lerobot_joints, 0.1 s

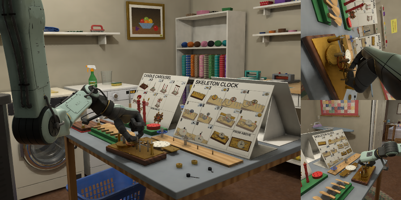R joints -18 -3 102 -48 -72 15, 536 -24 67, 2 -61 -79, 99 -9 9, 0, tips 23 41 128, 25 66 130, 8 54 76, -13 51 67. Torso joints 715. Base. Camera -456 -642 415, 86 49 -16, 49 -87 -3
{"j1.pos": -18.1, "j2.pos": -2.7, "j3.pos": 102.1, "j4.pos": -47.5, "j5.pos": -72.3, "j6.pos": 15.1, "grip.pos": 0, "thumb_x.pos": 23.3, "thumb_y.pos": 41.2, "thumb_z.pos": 128.5, "index_x.pos": 24.8, "index_y.pos": 66.4, "index_z.pos": 129.8, "middle_x.pos": 8.4, "middle_y.pos": 54.4, "middle_z.pos": 76.0, "ring_x.pos": -13.5, "ring_y.pos": 51.3, "ring_z.pos": 67.3, "t1.pos": 714.8, "forward.pos": 0.0, "left.pos": 0.0, "turn_left.pos": 0.0}

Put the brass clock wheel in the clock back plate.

{"j1.pos": -18.1, "j2.pos": -2.7, "j3.pos": 100.7, "j4.pos": -47.9, "j5.pos": -71.4, "j6.pos": 16.2, "grip.pos": 0, "thumb_x.pos": 24.0, "thumb_y.pos": 48.7, "thumb_z.pos": 125.3, "index_x.pos": 26.6, "index_y.pos": 58.9, "index_z.pos": 125.6, "middle_x.pos": 8.4, "middle_y.pos": 54.5, "middle_z.pos": 76.0, "ring_x.pos": -13.5, "ring_y.pos": 51.4, "ring_z.pos": 67.2, "t1.pos": 714.7, "forward.pos": 0.1, "left.pos": 0.0, "turn_left.pos": 0.0}
